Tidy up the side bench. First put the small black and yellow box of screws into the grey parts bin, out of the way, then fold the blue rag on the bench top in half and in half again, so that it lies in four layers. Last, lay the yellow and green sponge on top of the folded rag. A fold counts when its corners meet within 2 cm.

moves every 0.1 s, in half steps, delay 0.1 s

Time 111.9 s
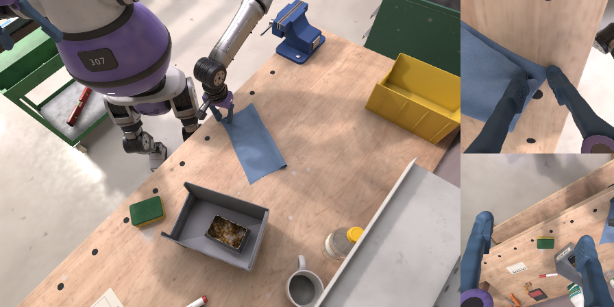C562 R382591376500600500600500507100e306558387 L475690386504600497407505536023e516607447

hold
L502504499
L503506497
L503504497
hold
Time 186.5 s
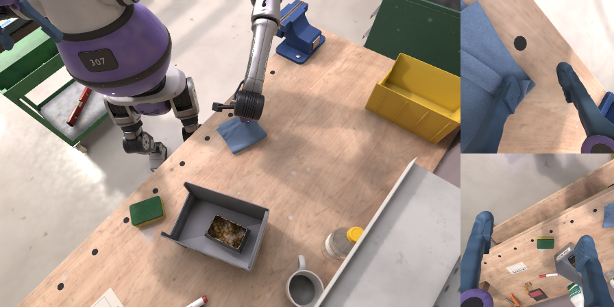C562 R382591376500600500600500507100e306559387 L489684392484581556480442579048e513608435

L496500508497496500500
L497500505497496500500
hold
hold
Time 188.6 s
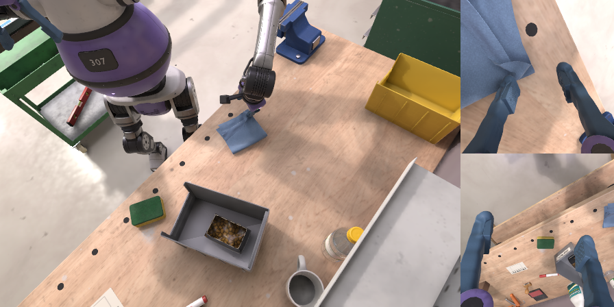C562 R382591376500600500600500507100e306559387 L494679391479590537457457580048e516608447

L487496488492500494500
L481496477489498493491
L476498465485498492500
L475502455482498491490
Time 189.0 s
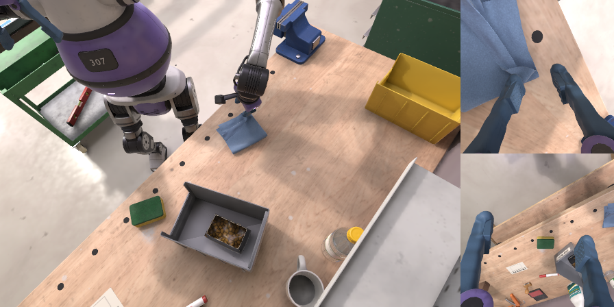C562 R382591376500600500600500507100e306559387 L490678387483594530455465582030e516607446

L475506445482496491500
L477508441481496490491
L479512444481498490500e490492466
L480514451481498490497e492492472
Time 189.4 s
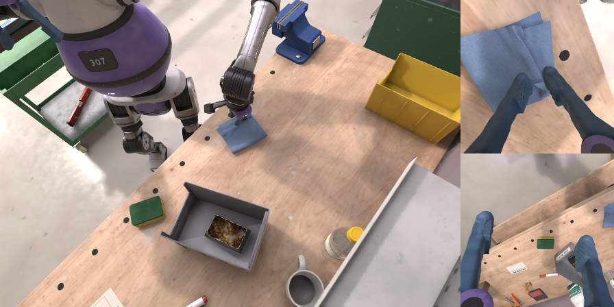C562 R382591376500600500600500507100e306559387 L485680375490598516451481585011e514606439

L485516463482498491500
L489516478486498493500
L493514488491498495500
L496510493495500497500
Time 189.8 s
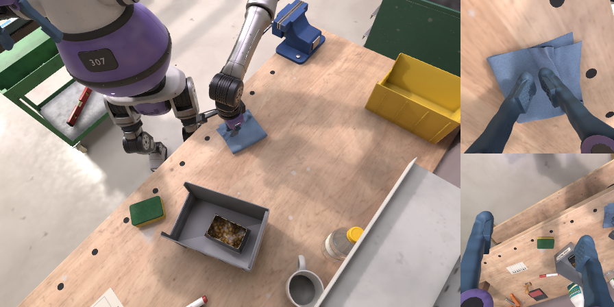C562 R382591376500600500600500507100e306559387 L481683368496600505449493586006e513606436

L499506498496500498500
L500502500
hold
hold
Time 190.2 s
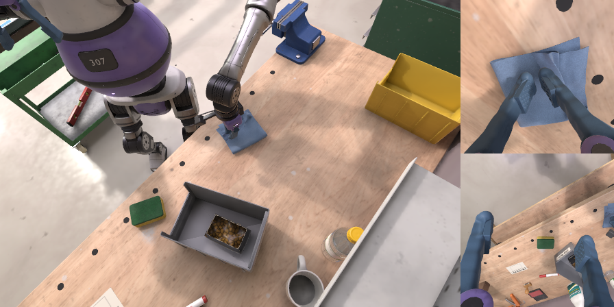C562 R382591376500600500600500507100e306559387 L481684367497600503448496586006e513607436

L500502500
L500508500
L501514502
L501516502
L500518500
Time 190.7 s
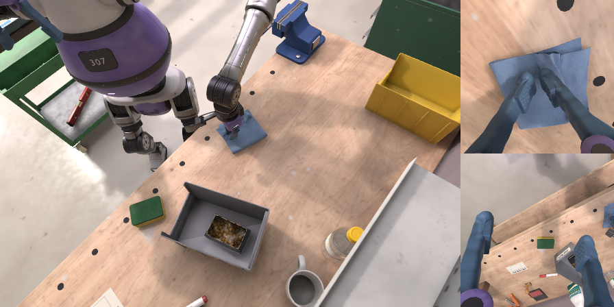C562 R382591376500600500600500507100e306559387 L481686368497600503448496586006e513607436

L502518499
L502514499
L502510499
hold
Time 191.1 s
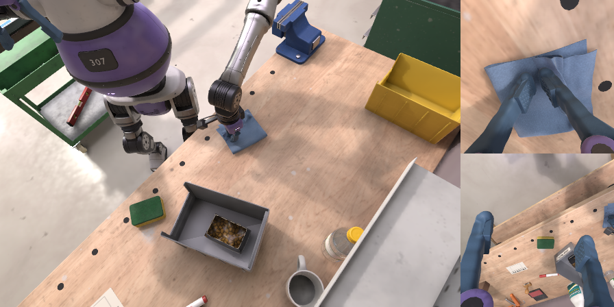C562 R382591376500600500600500507100e306559387 L481690367497600503448496586006e513608435

hold
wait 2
L500504500
L500506500
L498506501
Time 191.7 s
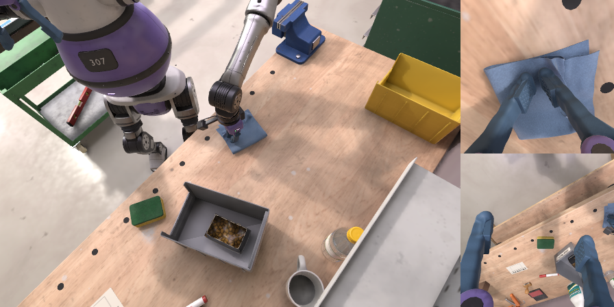C562 R382591376500600500600500507100e306559387 L482691367497600503448496586006e513608435

L498506501
L500508500
hold
hold
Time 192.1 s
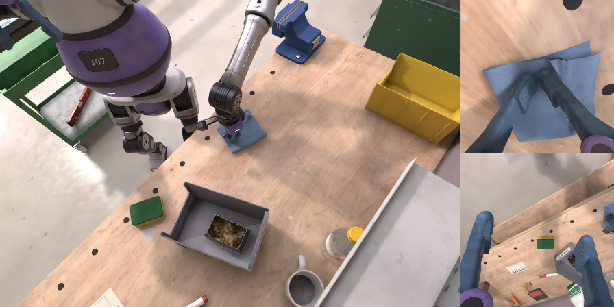C562 R382591377500600500600500507100e306559387 L481691367497600502448496586006e513608435

hold
L500506500
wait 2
L498506501
L497506503
L498504504500500500504
L498504504
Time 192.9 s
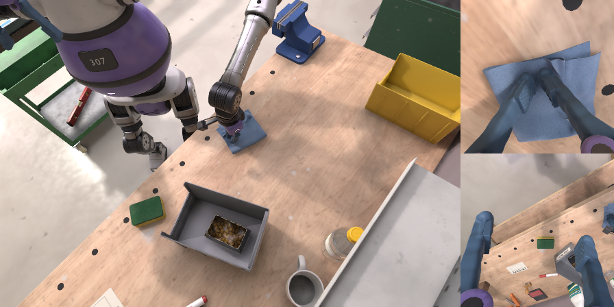C562 R382591376500600500600500507100e306559387 L481691367497600502448497586006e513608435

L498506504499500498507
L498506504
L498506504500500500504
L500506506
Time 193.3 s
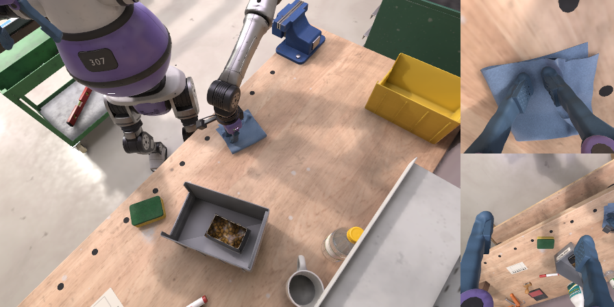C562 R382591376500600500600500507100e306559387 L481691368497600501448498586016e513608436

L500506506500500500504
L498506507
L498506504502500499504
L497506505
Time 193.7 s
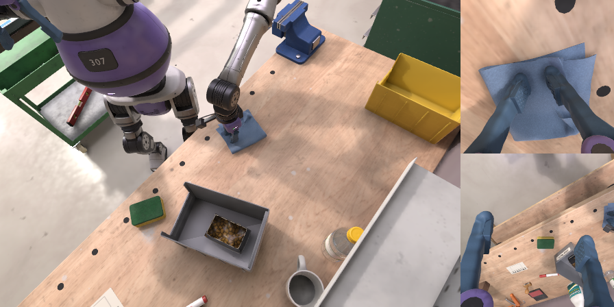C562 R382591376500600500600500507100e306559387 L480691369497600501448498586022e513608436

L498508504500500500504
hold
L500506503
hold
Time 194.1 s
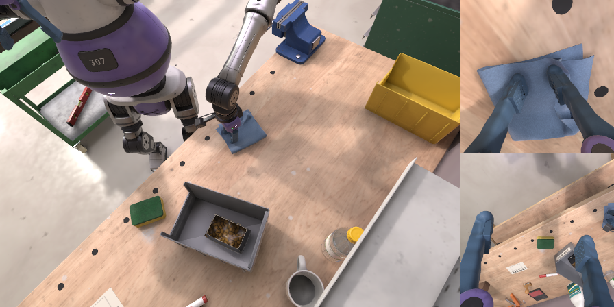C562 R382591376500600500600500507100e306559387 L480691369498600501448498586026e514608437

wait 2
L500500500
L501498502
L500492503503500500500
L500486503504500502500
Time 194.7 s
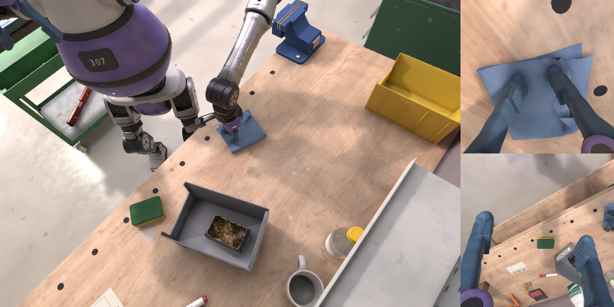C562 R383591376500600500600500507100e306559387 L480690370498600502448497586027e514608437

L498482501505500503500
L500482500507500505500
L499484496508500506500
L500486494508500504500
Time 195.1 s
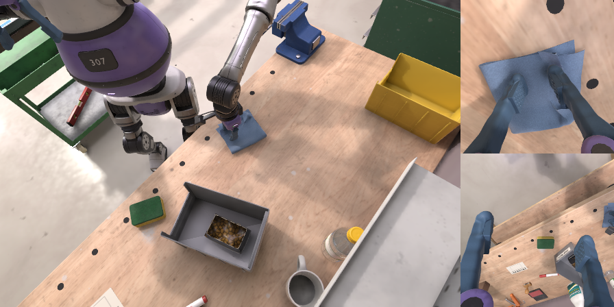C562 R382591376500600500600500507100e306559387 L480686370494600507449491585027e513608436

L500492497504500502500
hold
hold
hold
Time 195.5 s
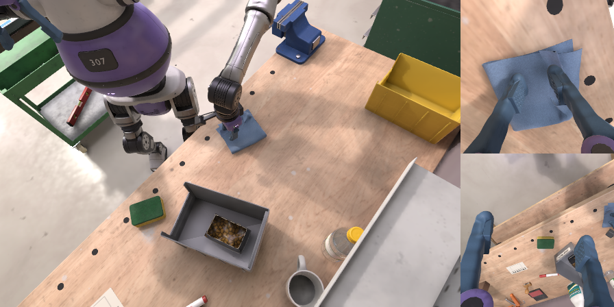C562 R382591376500600500600500507100e306559387 L480685369493599508449489585027e513607435

L502496496508504504500
L502490490515508508500
L501492486516506510500
L501496483519502510500
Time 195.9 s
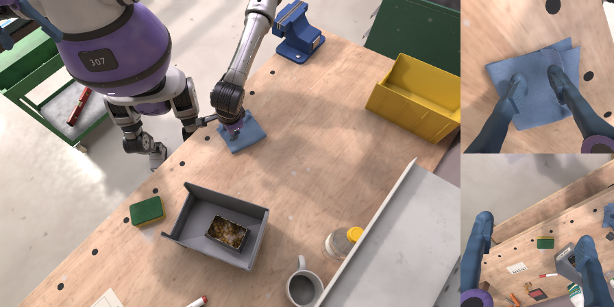C562 R382591376500600500600500507100e306559387 L480683367489598517453479586027e511607430

L503500482519500510500
L501506483515500508500
L500510487511500507500
L501512492508500504500
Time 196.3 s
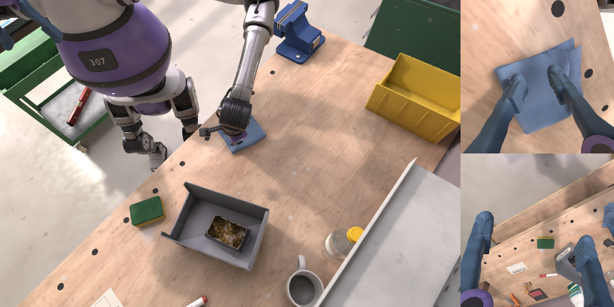C562 R382591376500600500600500507100e306559387 L481684364482594529455466582027e507608422

L500512494504500502500
L500510497
L502508499
L502506499
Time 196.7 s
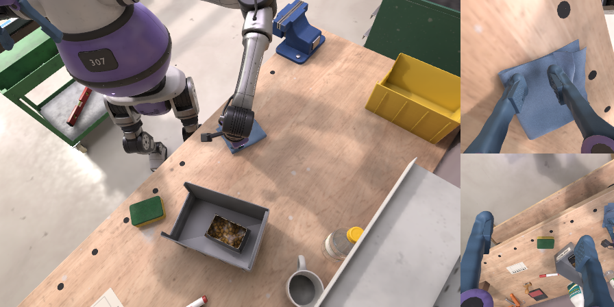C562 R382591376500600500600500507100e306559387 L481687363481593531455464582027e506610420

hold
L502500496
L503500495
L503500495
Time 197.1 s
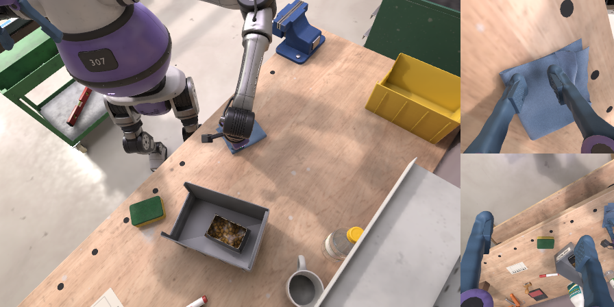C562 R382591376500600500600500507100e306559387 L481687362481593531455464582027e506610419

L502502493
L502502493
L503500495
L505500496
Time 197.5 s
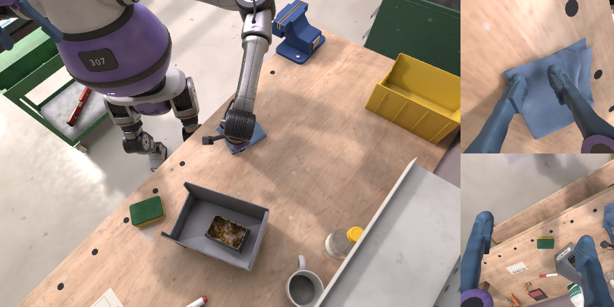C562 R382591376500600500600500507100e306559387 L482687361481593531455464582027e505610418

L503500497
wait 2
L502502499
L500502497
L502502496
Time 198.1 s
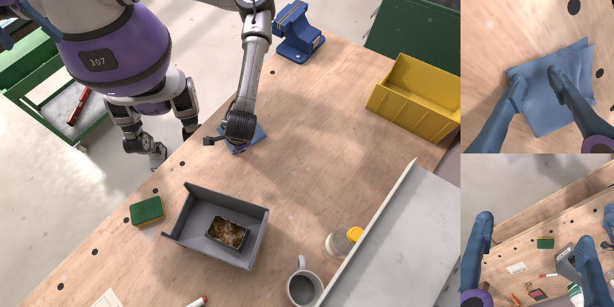C562 R382591376500600500600500507100e306559387 L483687360481593531455464582027e505610418

L503502495
L503502495
L502500496
L500500497
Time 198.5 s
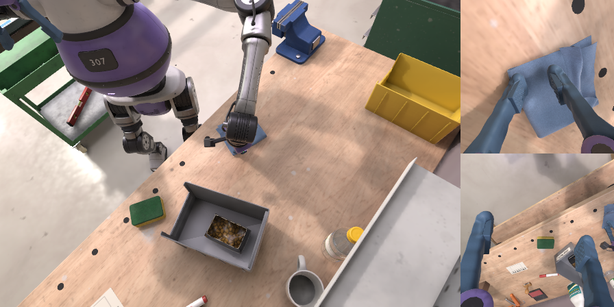C562 R382591376500600500600500507100e306559387 L483688359481593531455464582027e504610417

L500500497
hold
hold
L500496500
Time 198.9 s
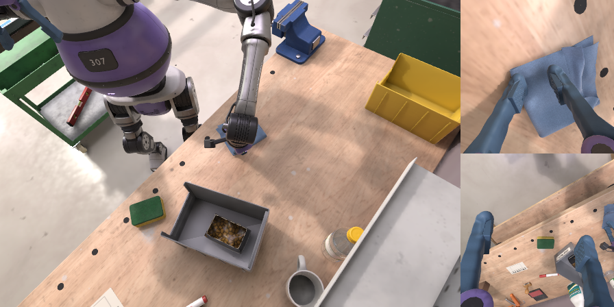C562 R382591376500600500600500507100e306559387 L483688359481593531455464582027e504611417

L500492500
L500486500
L497482500500500500503
L490480501503504500500
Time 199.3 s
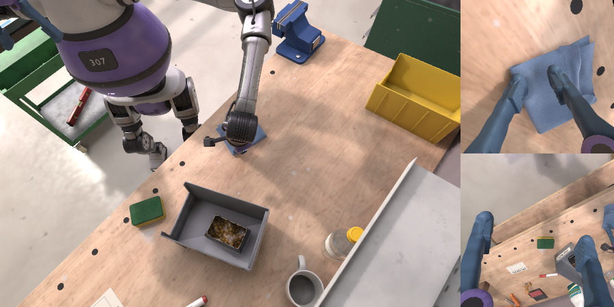C562 R382591376500600500600500507100e306559387 L483685359481593531455464582027e505609417

L481480505504506502509
L469482513
Re500500500 L461488519500502500506e504486507
L454496523
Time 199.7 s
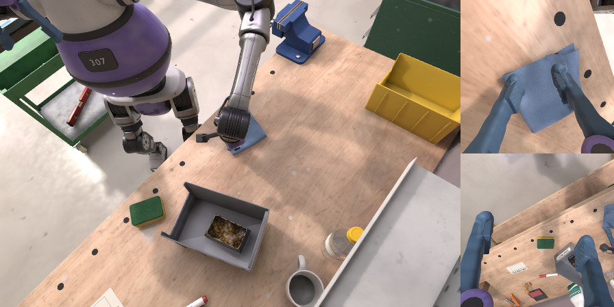C562 R383591376500600500600500507100e306559387 L477681361482593533458463583042e505607418

L449502527
L452508527
L461512528
L469514526
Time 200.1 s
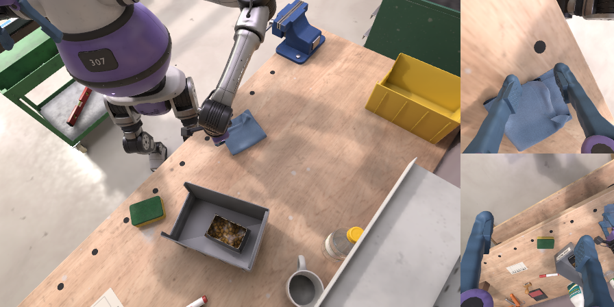C562 R382591376500600500600500507100e306559387 L466683367482593533458463583042e506607419

L475516523501500502505
L484516519
L493516514
L499512508
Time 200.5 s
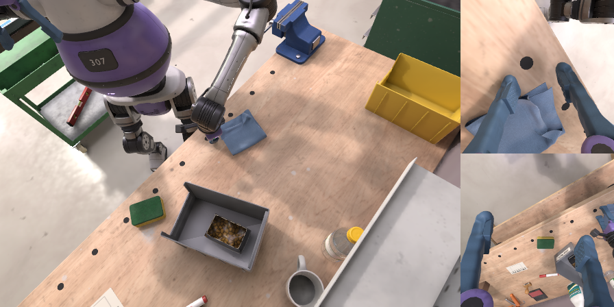C562 R382591376500600500600500507100e306559387 L463686371482593533458462582047e507609420

L502508506500500500497
hold
hold
hold
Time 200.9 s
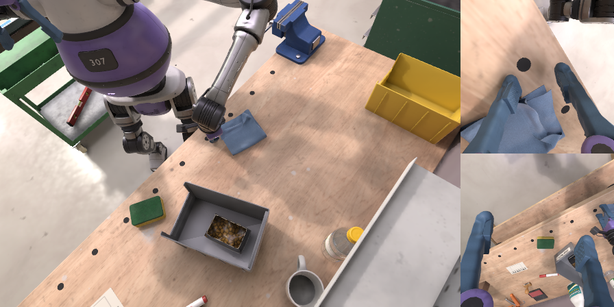C562 R382591376500600500600500507100e306559387 L463687372482592533458462582044e507609421

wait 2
L503502503
L504504505
L505504506
L507504505
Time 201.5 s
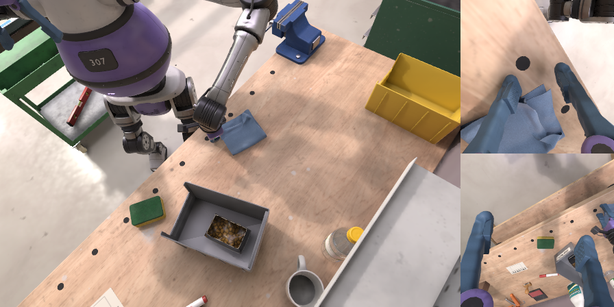C562 R382591376500600500600500507100e306559387 L464688373482593533458462582044e507609422

L505504503502500499500
L507502502502500496500
L504498502505500488500
L504498502510500478500
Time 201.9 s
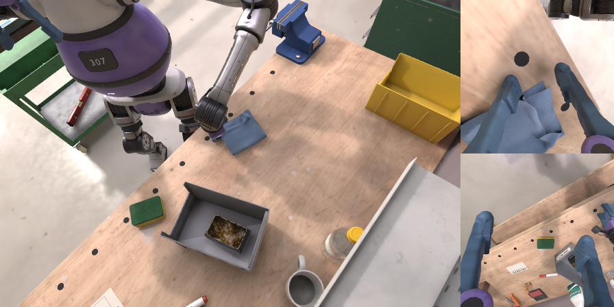C562 R383591376500600500600500507100e306559387 L465688374486593535456462582044e507609421

L503498500511500473500
L502496499512500471500
L503496500514500473500
L501498502512500474500e471490462
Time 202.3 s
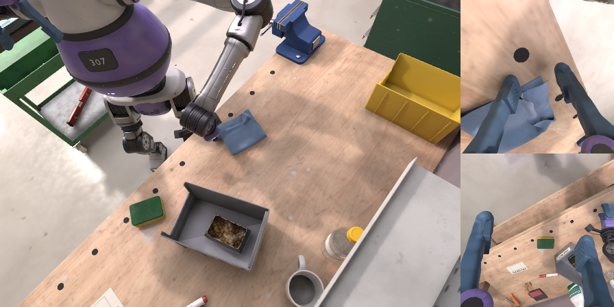C562 R382591376500600500600500507100e306559387 L465688374505590544448465578044e502608413

L502498499509500477500
L503496500509500479500
L501496502507500486500
L501496502
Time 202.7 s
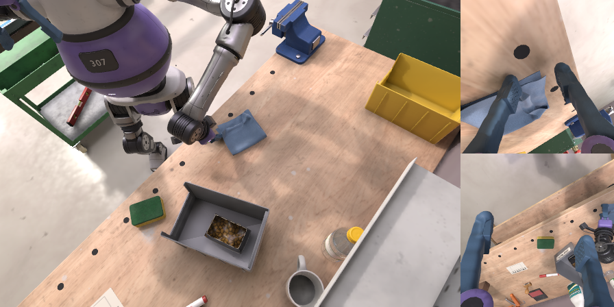C562 R382591376500600500600500507100e307559387 L466687374518585550443468576044e497607407

L501498502500500497500
hold
L500500500
hold
hold
